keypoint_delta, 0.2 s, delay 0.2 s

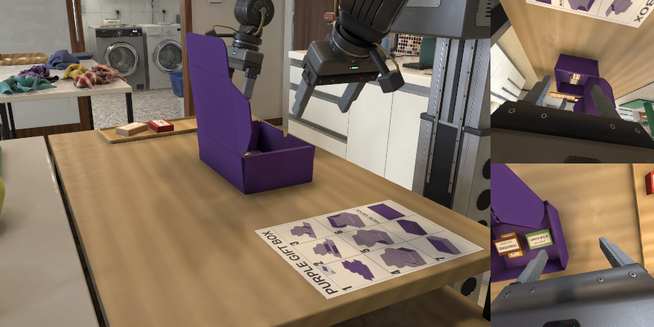R -29 230 1093, -23 97 -12, -45 0 89, 99. L 126 169 760, -21 82 53, -92 1 -38, 77. Base. Camera 351, 0 33 94, 100 0 0

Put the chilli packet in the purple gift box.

R441506573503502501500500499 L500500500 B500500500
